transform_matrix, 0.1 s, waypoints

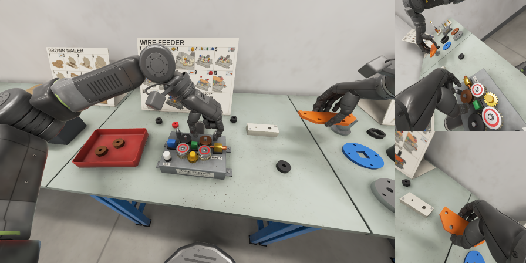R 545 -323 118, -1 9 -100, 100 5 0, 47, tips 16 16 124, 21 78 125, 4 77 125, -12 77 122, -27 74 109. L 445 30 98, 0 0 -100, -4 100 0, 29, tips 15 -17 124, 15 -77 126, 6 -44 74, -10 -40 66, -21 -40 59. Base. Head 8 35. Camera 170 11 393, 69 11 -72, 14 -99 -3
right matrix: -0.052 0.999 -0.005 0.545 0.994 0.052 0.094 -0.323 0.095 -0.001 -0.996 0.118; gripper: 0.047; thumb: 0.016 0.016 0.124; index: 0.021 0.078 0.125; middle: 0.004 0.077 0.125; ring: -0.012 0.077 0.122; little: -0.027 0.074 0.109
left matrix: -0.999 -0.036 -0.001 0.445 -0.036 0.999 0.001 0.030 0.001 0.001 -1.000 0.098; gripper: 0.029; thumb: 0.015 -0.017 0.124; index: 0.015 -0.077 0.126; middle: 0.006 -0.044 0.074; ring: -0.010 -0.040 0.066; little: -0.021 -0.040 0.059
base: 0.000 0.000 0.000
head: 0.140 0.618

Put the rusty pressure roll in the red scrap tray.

right matrix: -0.052 0.999 -0.004 0.545 0.994 0.052 0.091 -0.323 0.091 0.001 -0.996 0.119; gripper: 0.032; thumb: 0.017 0.037 0.120; index: 0.021 0.067 0.124; middle: 0.004 0.070 0.123; ring: -0.013 0.074 0.121; little: -0.027 0.073 0.109
left matrix: -0.999 -0.044 -0.004 0.446 -0.044 0.999 0.003 0.030 0.004 0.003 -1.000 0.090; gripper: 0.028; thumb: 0.014 -0.016 0.124; middle: 0.006 -0.043 0.074; ring: -0.010 -0.039 0.065; little: -0.022 -0.039 0.059
head: 0.145 0.624
